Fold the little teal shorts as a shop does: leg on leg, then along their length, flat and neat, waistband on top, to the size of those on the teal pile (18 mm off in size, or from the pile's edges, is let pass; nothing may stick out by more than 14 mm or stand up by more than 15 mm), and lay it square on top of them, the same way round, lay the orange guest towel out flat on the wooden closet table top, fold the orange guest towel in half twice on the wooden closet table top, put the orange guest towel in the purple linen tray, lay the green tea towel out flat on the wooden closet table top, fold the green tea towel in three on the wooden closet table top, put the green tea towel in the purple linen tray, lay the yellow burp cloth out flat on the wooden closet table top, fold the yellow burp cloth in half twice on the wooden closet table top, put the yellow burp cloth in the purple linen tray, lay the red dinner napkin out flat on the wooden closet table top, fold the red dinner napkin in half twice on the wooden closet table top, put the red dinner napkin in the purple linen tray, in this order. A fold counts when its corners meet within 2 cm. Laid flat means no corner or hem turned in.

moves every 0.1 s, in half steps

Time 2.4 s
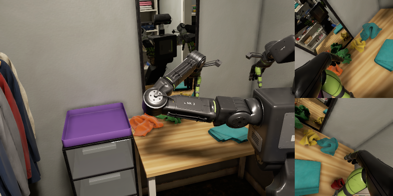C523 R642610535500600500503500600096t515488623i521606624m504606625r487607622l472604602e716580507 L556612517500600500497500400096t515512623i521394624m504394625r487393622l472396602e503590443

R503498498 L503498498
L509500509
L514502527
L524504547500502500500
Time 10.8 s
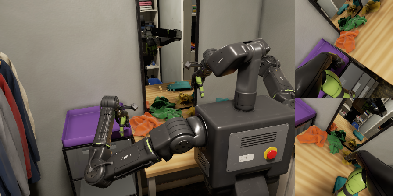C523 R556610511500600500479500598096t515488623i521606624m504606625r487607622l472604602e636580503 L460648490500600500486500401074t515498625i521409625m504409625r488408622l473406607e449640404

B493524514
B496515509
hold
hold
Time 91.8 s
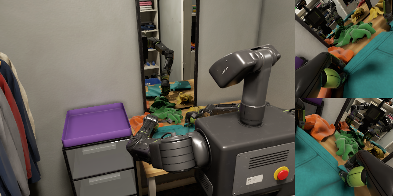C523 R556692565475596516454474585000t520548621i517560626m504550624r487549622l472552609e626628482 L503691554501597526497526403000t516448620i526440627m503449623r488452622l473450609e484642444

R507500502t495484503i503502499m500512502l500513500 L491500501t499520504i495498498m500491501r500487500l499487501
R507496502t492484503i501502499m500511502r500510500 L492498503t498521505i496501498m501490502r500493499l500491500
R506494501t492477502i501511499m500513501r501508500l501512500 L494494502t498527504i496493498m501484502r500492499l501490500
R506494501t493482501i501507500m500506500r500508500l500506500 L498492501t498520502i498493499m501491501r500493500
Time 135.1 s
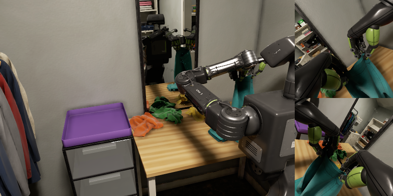C523 R640604543467594508425469559000t515540624i521556625m504555625r487551622l473553609e736593494 L621604533512594531504531405000t515459623i521444625m504444624r488448622l473446609e541591492

B497490500
hold
hold
hold
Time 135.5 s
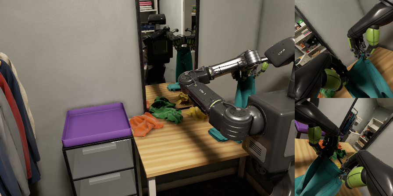C523 R641604542467594508425469559000t515540624i521556625m504555625r487551622l473553609e739593494 L622604533513594531504531405000t515459623i521444625m504444624r488448622l473446609e544591492

hold
R508498497500500500500
hold
hold
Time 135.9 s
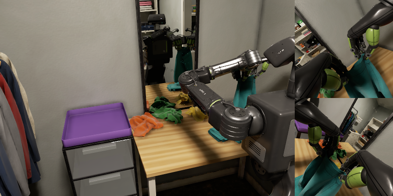C523 R642604542467594508425469559000t515540624i521556625m504555625r487551622l473553609e739594493 L623604533512594531503531405000t515459623i521444625m504444624r488448622l473446609e545590493

hold
hold
hold
hold
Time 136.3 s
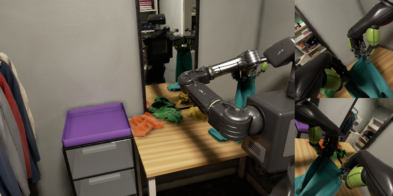C523 R641604542467594508425469559000t515540624i521556625m504555625r487551622l473553609e739593493 L623604533513594531504531405000t515459623i521444625m504444624r488448622l473446609e544591492

hold
hold
hold
hold
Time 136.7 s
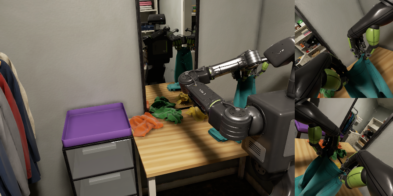C523 R642604542467594508425469559000t515540624i521556625m504555625r487551622l473553609e739594493 L623604533513594531503531405000t515459623i521444625m504444624r488448622l473446609e544591492

hold
hold
hold
hold
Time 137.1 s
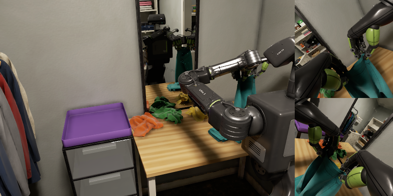C523 R642604542467594508425469559000t515540624i521556625m504555625r487551622l473553609e739593493 L623604533513594531504531405000t515459623i521444625m504444624r488448622l473446609e544591492

hold
hold
hold
hold
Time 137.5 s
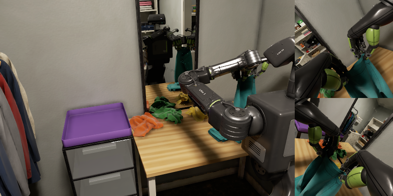C523 R642604542467594508425469559000t515540624i521556625m504555625r487551622l473553609e739593493 L623604533513594531504531405000t515459623i521444625m504444624r488448622l473446609e544591492

hold
hold
hold
hold
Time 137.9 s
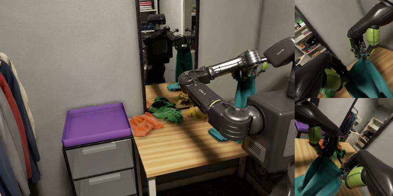C523 R642604542467594508425469559000t515540624i521556625m504555625r487551622l473553609e739593493 L623604533513594531503531405000t515459623i521444625m504444624r488448622l473446609e544591492

hold
hold
hold
hold
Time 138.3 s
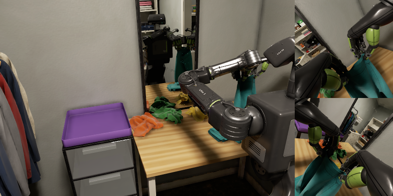C523 R642604542467594508425469559000t515540624i521556625m504555625r487551622l473553609e739593493 L623604533513594531503531405000t515459623i521444625m504444624r488448622l473446609e544591492

hold
hold
hold
hold
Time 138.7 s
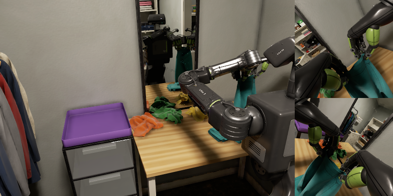C523 R642604542467594508425469559000t515540624i521556625m504555625r487551622l473553609e739593493 L623604533513594531504531405000t515459623i521444625m504444624r488448622l473446609e544591492

hold
hold
hold
hold
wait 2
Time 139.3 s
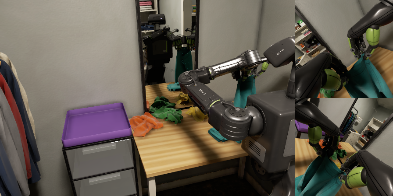C523 R642604542467594508425469559000t515540624i521556625m504555625r487551622l473553609e739593493 L623604533513594531504531405000t515459623i521444625m504444624r488448622l473446609e544591492

hold
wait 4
R500498493 L500498493
R507498472 L506498474e499476496
R516498451 L512498449e501448487
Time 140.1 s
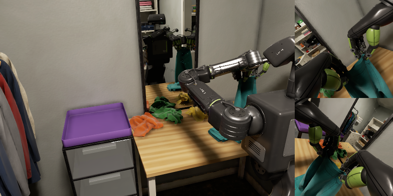C523 R643604539467594508425469559000t515540624i521556625m504555625r487551622l473553609e740594492 L624604530513594531504531405000t515459623i521444625m504444624r488448622l473446609e544589492

R522502432 L518500430e505434484
R525510425 L522504422e513436483
R518512440t501507498i499496498 L518510437e514446485
R510522463t501508497i499495498 L509520461e509466489
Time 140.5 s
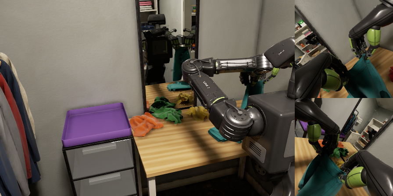C523 R648608525467594509425468559000t515541623i521556625m504555625r487551622l473553609e748597481 L629607515513594532504532405000t515459623i521444625m504444624r488448622l473446609e547574488

R497538490t501510497i499494498m501497499 L499540488e500496500
R490556510t501505499i500496499m501499500 L491558509e493524508
R485558523498500497500 L485560523496502498500e485536511
R481554531496500495500t501506498m500498499l500499500 L482552533494502499500e479538508
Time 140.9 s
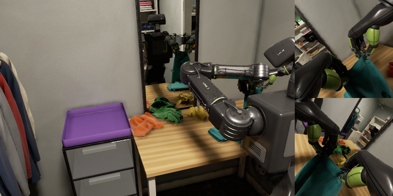C523 R646618529468595507425471559000t515541624i521556625m504556625r487551622l473553609e747599482 L627618519513594530503530405000t515459623i521444625m504444624r488448622l473446609e545578489

R477546539498500497500t501507498i499495499r500499500 L478544541494500499500
R476546545498500497500t501509497i499494498m500497499 L475544548496500501500e475550503
R474540549498500497500t501507498 L473540552496500501500e474550502
R472542550496500495500 L473542552494500499500e476542498
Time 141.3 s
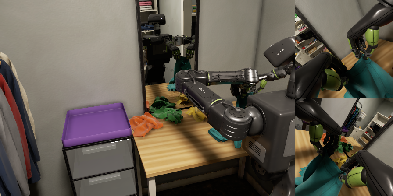C523 R640630541472596504424475560000t515540624i521556626m504555625r487550622l473552609e740600493 L621629531513596525503525403000t515459623i521444625m504444624r488448622l473446609e538590490

R471540551t501509497i500494498m500497499 L471540551
R469540550498500497500t501511496i500493497m500496498 L469540550497500500500
R469536550499500496500t501513495i500492497 L469538550497500500500
R471538548499502496500t501514495i499491497m500495498l500499500 L469540550497500500500
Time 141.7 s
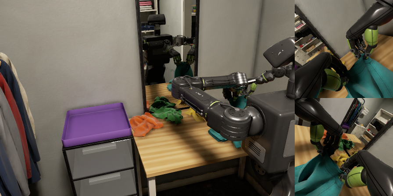C523 R635638551474597502423478560000t515541624i521556625m504555625r487550622l473552609e734602500 L616637541513596523503523403000t515459623i521444625m504444624r488448622l473446609e535595489

R472538550t502516494i499490497e462506536 L472538550497500500500
R474538549499500498500i499490496 L475536551497500500500
R475536551499500498500r500499500 L475536551497500500500e497516500
R474538549498500497500 L474538549497500500500
